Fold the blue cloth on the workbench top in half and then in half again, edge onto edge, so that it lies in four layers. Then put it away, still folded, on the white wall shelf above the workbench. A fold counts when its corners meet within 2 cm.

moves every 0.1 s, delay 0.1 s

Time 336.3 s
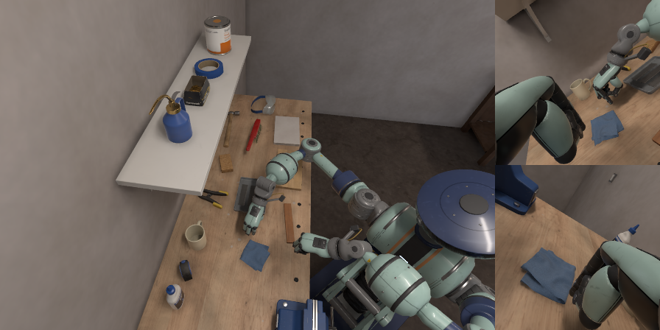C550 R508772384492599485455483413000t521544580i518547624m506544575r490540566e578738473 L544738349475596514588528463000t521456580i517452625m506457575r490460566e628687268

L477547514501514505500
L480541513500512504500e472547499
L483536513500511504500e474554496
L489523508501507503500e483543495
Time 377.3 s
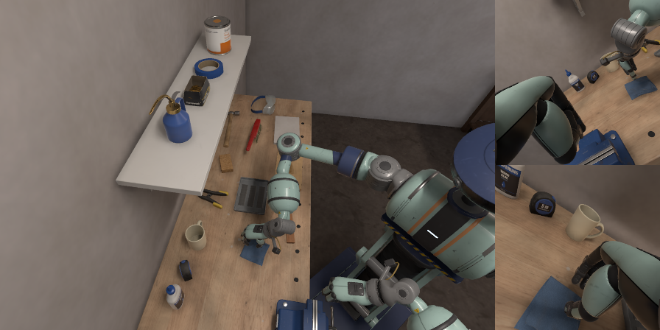C550 R506769369500600500408500539029t515525624i521568625m504568625r488569622e546698440 L563725308479598503596521484000t521456580i518454624m506457575r490460566e641688233

L502499502
hold
hold
hold
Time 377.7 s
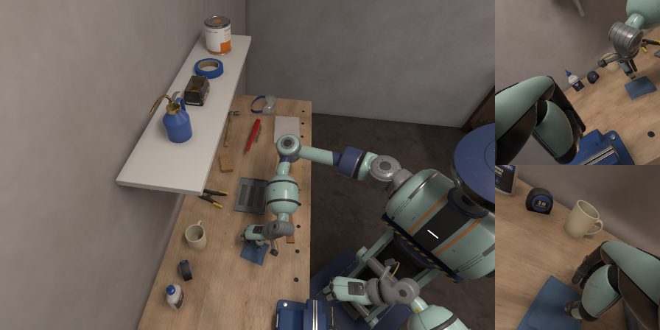C550 R506769369500600500408500540029t515525624i521568625m504568625r488569622e546698440 L564725308479598503596521484000t521456580i518454624m506457575r490460566e641688233

hold
R502499500 L502499501
hold
hold
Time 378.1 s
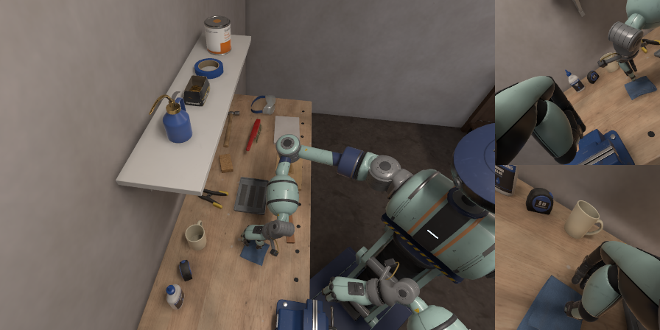C550 R507769369500600500408500540029t515525624i521568625m504568625r488569622e546698439 L564725308479598503596521484000t521456580i518454624m506457575r490460566e641688233

hold
R498514504500500501500
R495528508
R496532508
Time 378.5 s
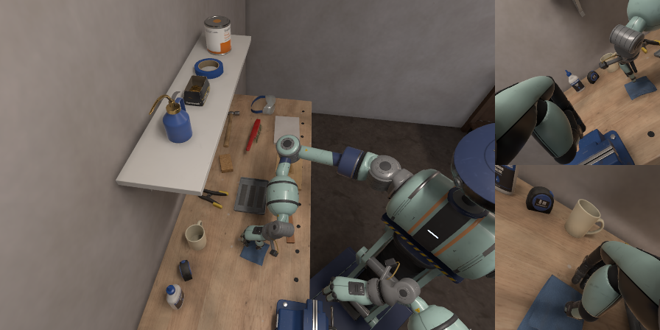C550 R506775370499600500408499540029t515525624i521568625m504568625r488569622e546700439 L564725308479598503596521484000t521456580i518454624m506457575r490460566e641688233

R497526505
R500520503
R502514501 L502499501
R502507501
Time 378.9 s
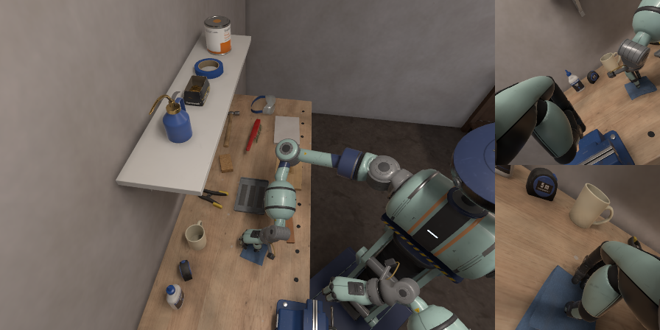C550 R504783371499600500408499540028t515525624i521568625m504568625r488569622e546704438 L564725308479598503596521484000t521456580i518454624m506457575r490460566e642688233

Rt500501500
R501504501501500500500
Rm500500501
hold
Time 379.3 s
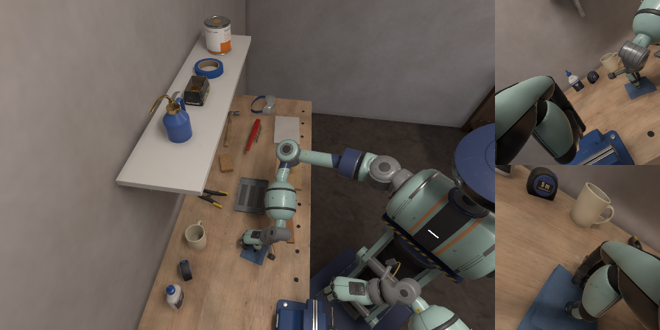C550 R504783371499600500408499540028t514525624i521568625m504568625r488569622e546704438 L564724308479598503596521484000t521456580i518454624m506457575r490460566e642688233

Rt501500500r500499500
R501503502t501503500i500497500m500497500r500496500
Rt501504500i500496500m500495500r500495500
R501502502i500496500m500495500r500495500
Rt500505500i500496500m500495500r500495500
